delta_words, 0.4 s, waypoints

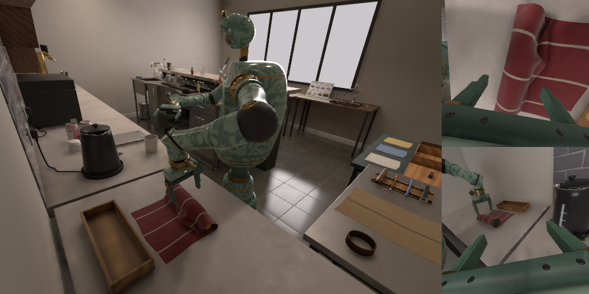R -284 334 1081, -10 21 -97, -100 -1 10, 110. L -99 464 609, 13 99 10, -74 17 -65, 95. Base. Camera 557, 2 41 91, 100 -6 0

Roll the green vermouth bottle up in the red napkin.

R left 1 down 1 L down 39 near 3 tipaway 5 tipright 5 close 3 B500500500
